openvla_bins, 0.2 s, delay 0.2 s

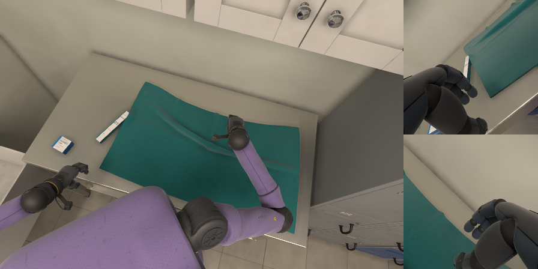R 119 -23 1010, -5 30 95, 20 -93 30, 35, tips 17 14 106, 26 66 107, 7 66 107. L -464 165 920, -4 30 95, -29 91 -30, 35, tips 17 -15 105, 26 -66 107, 7 -66 107. Camera 1034, 7 -42 -91

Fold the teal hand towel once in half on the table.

154 155 119 125 129 131 109 128 128 128 128 128 128 128 128 128 132 123 130 126 128 129 109 128 128 128 128 128 128 128 128 128
